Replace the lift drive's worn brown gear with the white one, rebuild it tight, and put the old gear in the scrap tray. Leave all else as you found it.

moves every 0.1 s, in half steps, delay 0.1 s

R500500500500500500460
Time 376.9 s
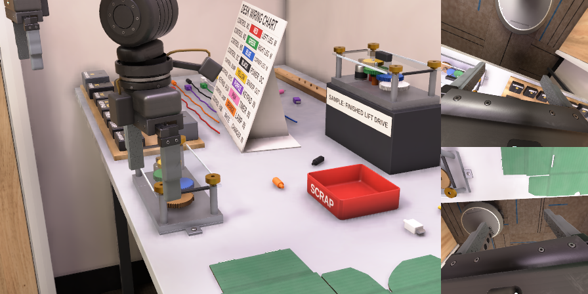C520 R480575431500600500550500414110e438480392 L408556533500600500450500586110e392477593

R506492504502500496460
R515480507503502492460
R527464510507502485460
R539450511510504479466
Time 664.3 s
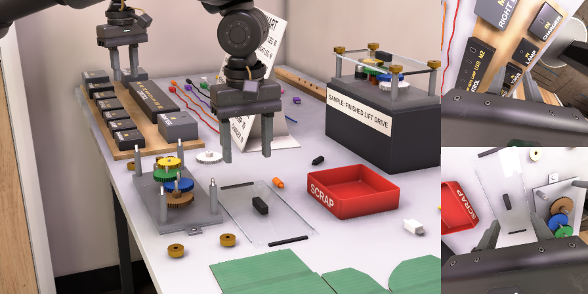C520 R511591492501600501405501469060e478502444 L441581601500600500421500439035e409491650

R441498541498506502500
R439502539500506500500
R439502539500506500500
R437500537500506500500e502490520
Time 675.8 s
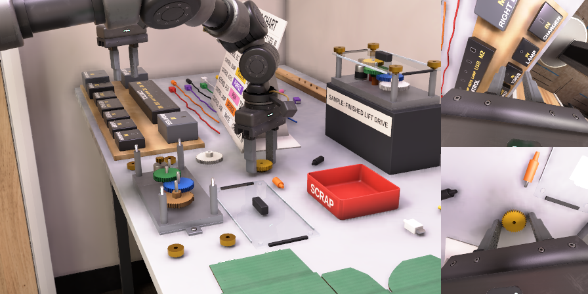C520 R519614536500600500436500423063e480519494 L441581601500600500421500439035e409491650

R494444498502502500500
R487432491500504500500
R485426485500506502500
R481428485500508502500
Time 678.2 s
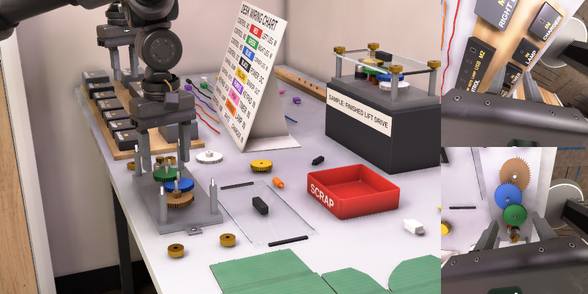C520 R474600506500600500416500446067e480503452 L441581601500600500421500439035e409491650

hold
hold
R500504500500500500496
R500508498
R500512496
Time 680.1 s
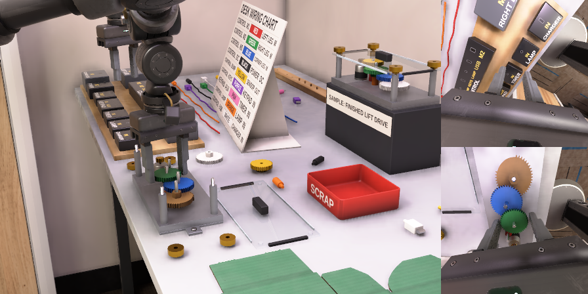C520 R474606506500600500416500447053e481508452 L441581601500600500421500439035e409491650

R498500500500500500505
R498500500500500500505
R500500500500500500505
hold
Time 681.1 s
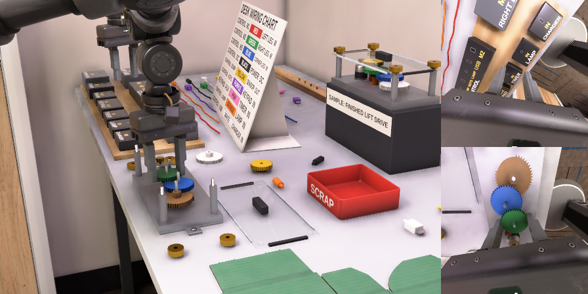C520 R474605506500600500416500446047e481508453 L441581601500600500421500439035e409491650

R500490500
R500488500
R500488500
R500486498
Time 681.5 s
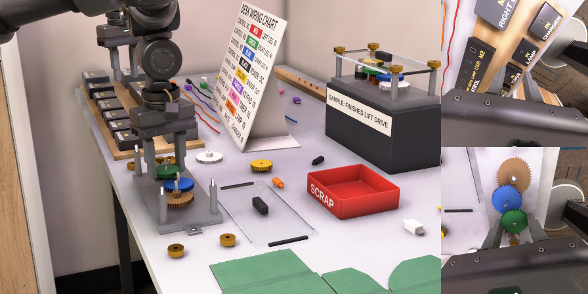C520 R474603506500600500416500446047e481507452 L441581601500600500421500439035e409491650

R500488498
R500488500
R500488500
R500488500
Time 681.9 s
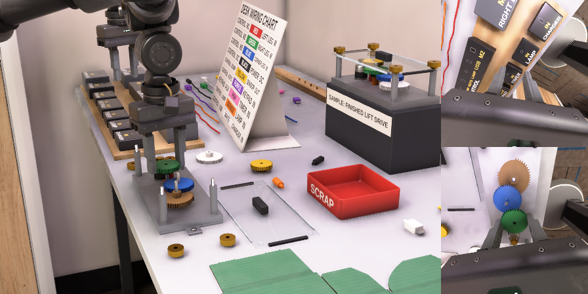C520 R474601506500600500416500447047e480505451 L441581601500600500421500439035e409491650

R500488500
R500488500
R500488500
R500486500
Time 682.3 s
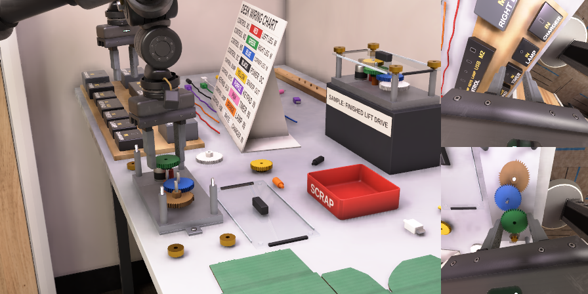C520 R474598506500600500416500446047e480503451 L441581601500600500421500439035e409491650

R500486500
R498488500
R498490500
R500490500
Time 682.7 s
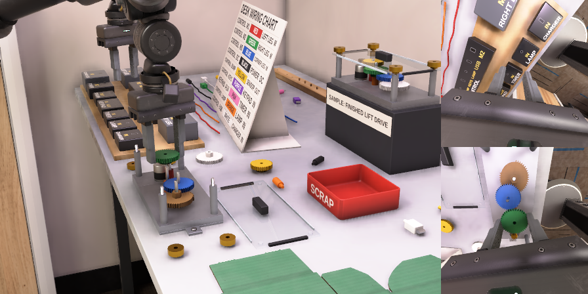C520 R474596506500600500416500447047e479502451 L441581601500600500421500439035e409491650

R500492500
hold
hold
R500498502
R502486506500504500500
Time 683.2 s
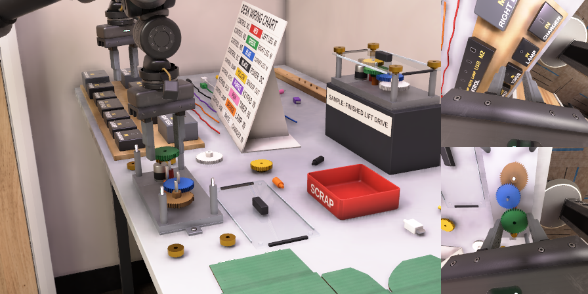C520 R474595506500600500416500446047e479501450 L441581601500600500421500439035e409491650

R507476511500506500500
R516478527500508500500
R525488542500508500500e501488536
R532496552500508500500e504494546
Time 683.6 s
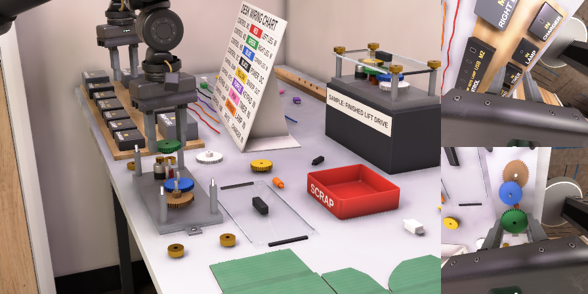C520 R476591508500600500414500450047e478498452 L441581601500600500421500439035e409491650

R534500553500508500500e506500550
R532500554502508500500e506504550
R532500554502508498500
R534502551500508498500
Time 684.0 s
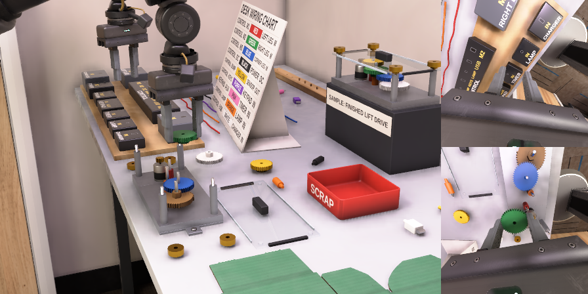C520 R483591519499600500411499455047e479498463 L441581601500600500421500439035e409491650

R536502551500508500500
R534502553500508500500
R532504554502508498500
R528518546502506498500
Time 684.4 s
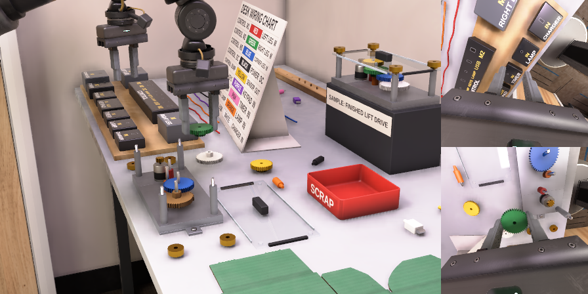C520 R490591530499600500408499460047e480500474 L441581601500600500421500439035e410491650

R523534534500506500500
R518550525500506500500
R514556519
R509560511500502498500
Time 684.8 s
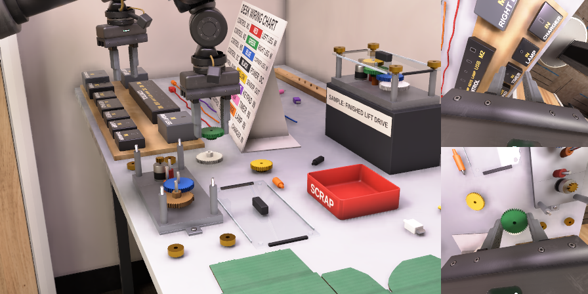C520 R495598538499600500407499464047e480505483 L441581601500600500421500439035e410491650

R502558504
R500550500
R500536500
R500520500
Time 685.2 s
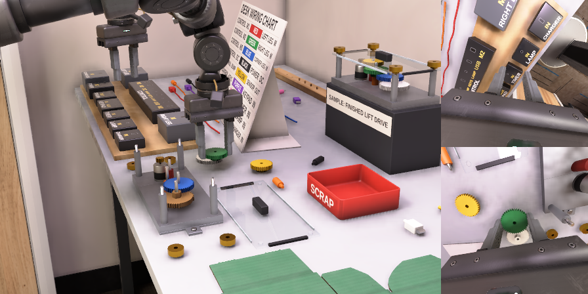C520 R496609539500600500406500465047e481514486 L441581601500600500421500439035e410491650

hold
hold
hold
hold
hold
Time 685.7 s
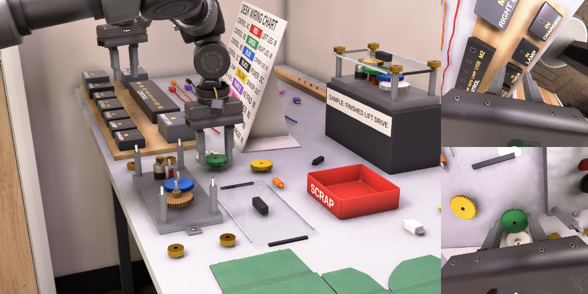C520 R496612539500600500406500465047e482515486 L441581601500600500421500439035e410491650

R500502500
R500506498
R500508498
R500506500
R500506500
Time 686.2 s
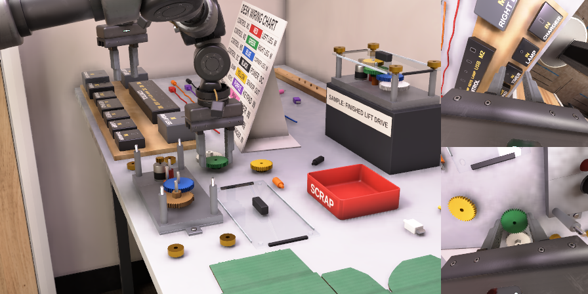C520 R496613539500600500406500465047e482516486 L441581601500600500421500439035e410491650

R498506500
R498508498
R500506498
R500500500
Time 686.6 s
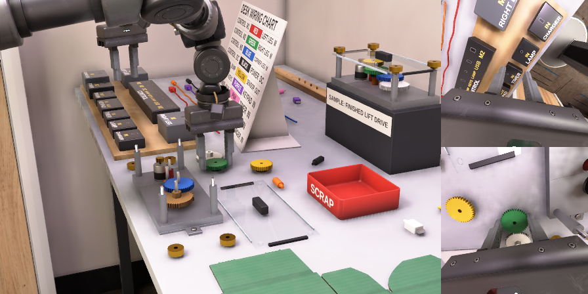C520 R496614539500600500406500465047e482517486 L441581601500600500421500439035e410491650

hold
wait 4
R500500498500500500514
R500500498500500500513
hold
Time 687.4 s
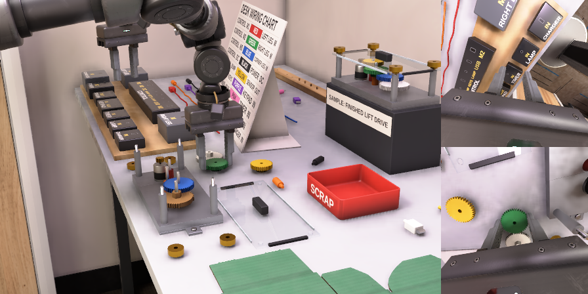C520 R496614539500600500406500465048e482517486 L441581601500600500421500439035e410491650

hold
hold
hold
R500484500500500500510
R500468500
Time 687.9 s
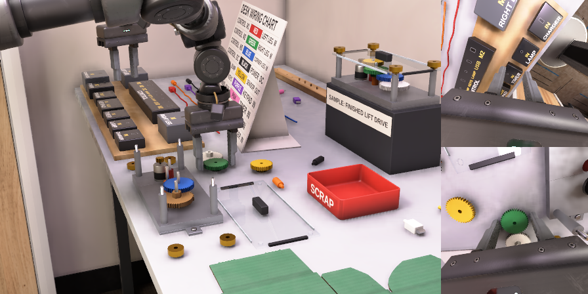C520 R496614539500600500406500465060e482517486 L441581601500600500421500439035e410491650

R498448494502502500500
R495436490502504500500
R493430485500506500500
R492430481498506500500
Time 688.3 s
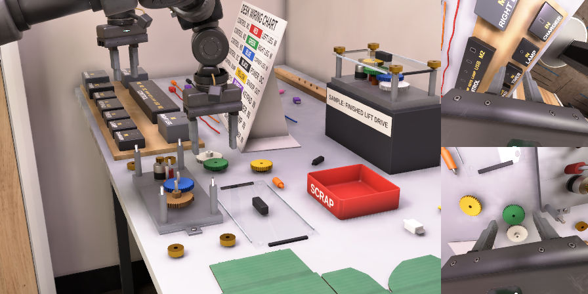C520 R495603538500600501406501467070e481511483 L441581601500600500421500439035e410491650

R490438475500508502500
R485452465500508502500
R480472449500510500500
R475488438500512500500
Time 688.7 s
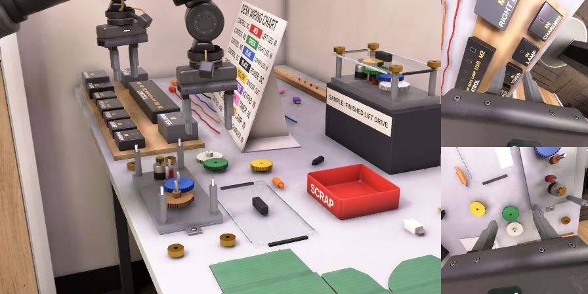C520 R493592532500600500404500472070e480502476 L441581601500600500421500439035e410491650

R474498430500512500500
R476498428498512502500
R474498430498512502500
R473498432500514500500
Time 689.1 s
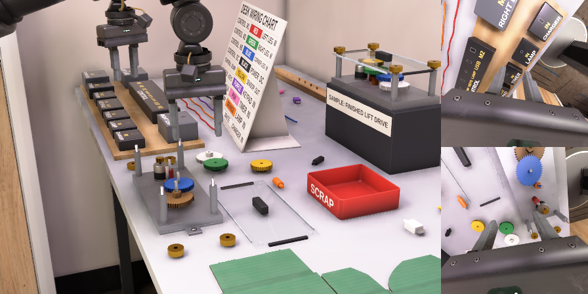C520 R488591517500600500402500481070e480501462 L441581601500600500421500439035e410491650

R473498432500514500500
R472502430500512500500e487496433
R477520440500508502500
R480538453
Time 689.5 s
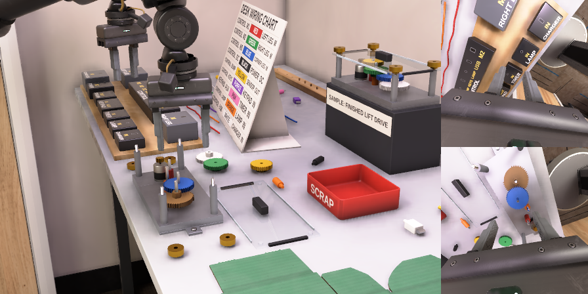C520 R482592502500600501400501490070e478501445 L441581601500600500421500439035e409491650

R490544475498502500500
R497538490
R500524500
hold
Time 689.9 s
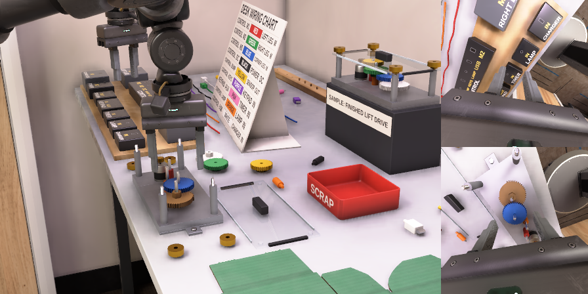C520 R481599499500600500400500491070e479506443 L441581601500600500421500439035e409491650

hold
hold
hold
R500504500500500500496
R500506502
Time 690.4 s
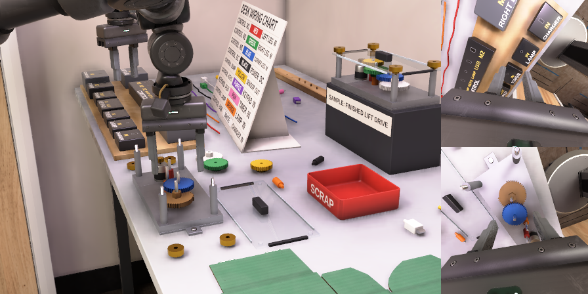C520 R481600499500600500400500491070e479507443 L441581601500600500421500439035e409491650

R500512502
R500516500
R498520500
R498518500
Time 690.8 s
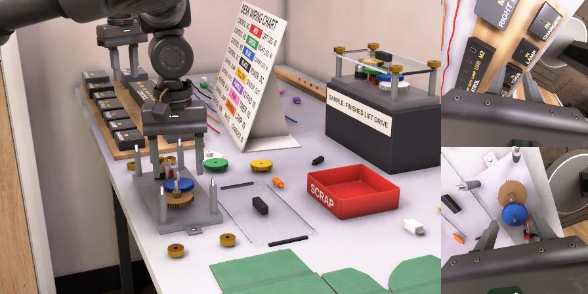C520 R481602499500600500400500491066e480509443 L441581601500600500421500439035e409491650

R498518500
R500518500
R500516500
R500510498
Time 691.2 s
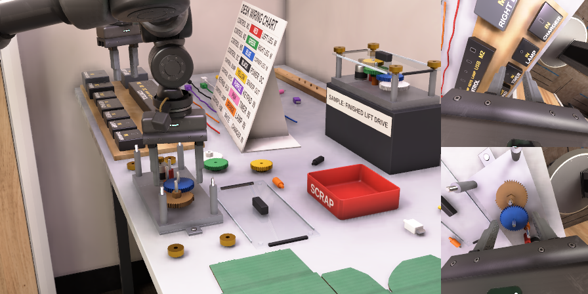C520 R480606499500600500400500491066e481511444 L441581601500600500421500439035e409491650

R500506498
R500502500
hold
R500498500500500500495
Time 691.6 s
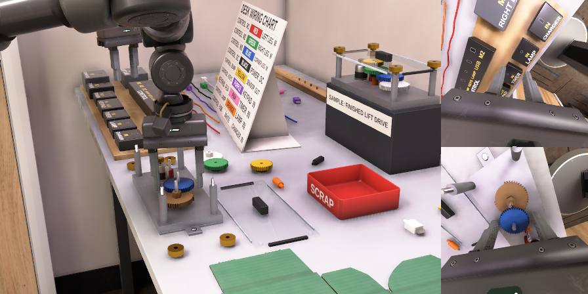C520 R480608499500600500400500491066e481513444 L441581601500600500421500439035e409491650

hold
R500500500500500500495
R500500500500500500495
R500500500500500500495
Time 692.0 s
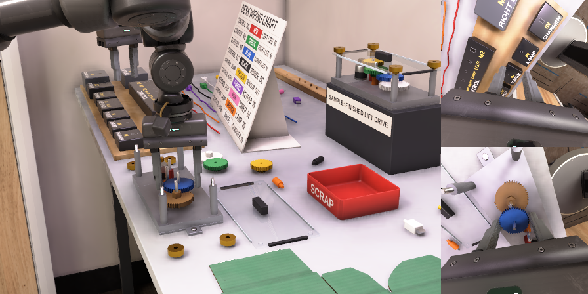C520 R480607499500600500400500491059e481512444 L441581601500600500421500439035e409491650

R500500500500500500495
R500500500500500500495
R500500500500500500495
hold
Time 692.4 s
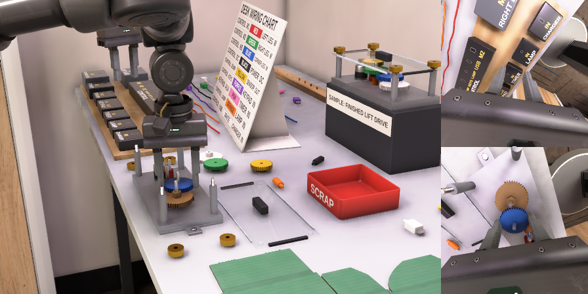C520 R480607499500600500400500491051e481513444 L441581601500600500421500439035e409491650

R498500500500500500495
hold
hold
hold
R500498500
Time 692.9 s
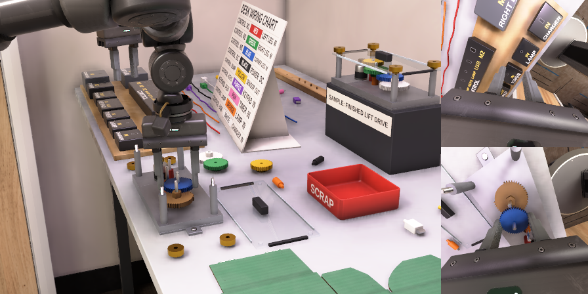C520 R480607499500600500400500491051e481513444 L441581601500600500421500439035e409491650

R500494500
R500490500
R500490500
R500490500
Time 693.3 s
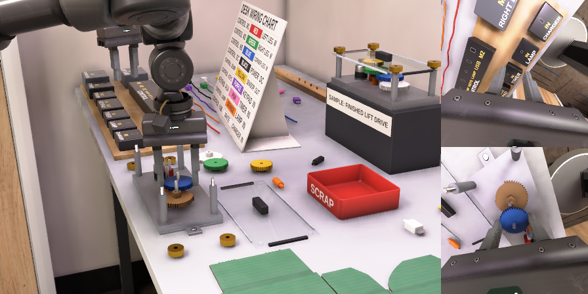C520 R480606499500600500400500491051e481512444 L441581601500600500421500439035e409491650

R500488500
R500486500
R500486500
R500488500
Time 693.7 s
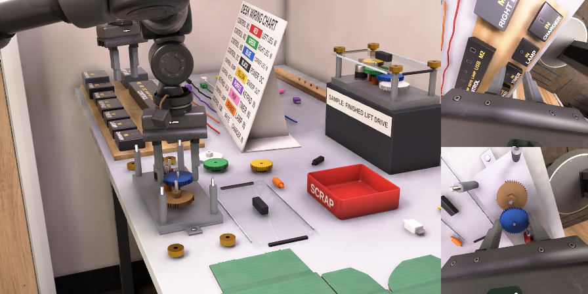C520 R480604499500600500400500491051e480510443 L441581601500600500421500439035e409491650

R500488498
R500488498
R498486500
R498486502
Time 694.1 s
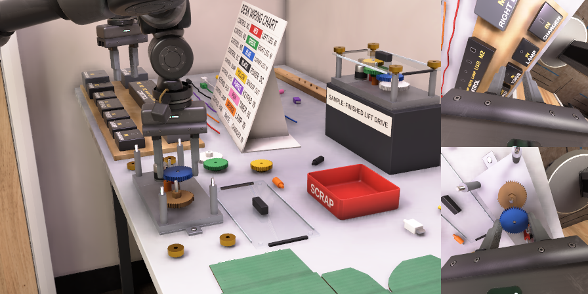C520 R480601499500600500400500491051e480509443 L441581601500600500421500439035e409491650

R500486502
R500488500
R500488498
R500488498e496486498
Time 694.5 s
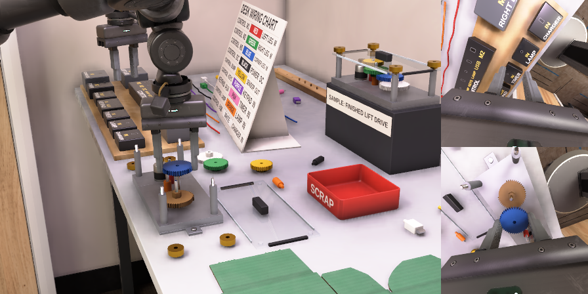C520 R480598499500600500400500491051e479507442 L441581601500600500421500439035e409491650

R500488500
R500488502
R500488502
R500488500
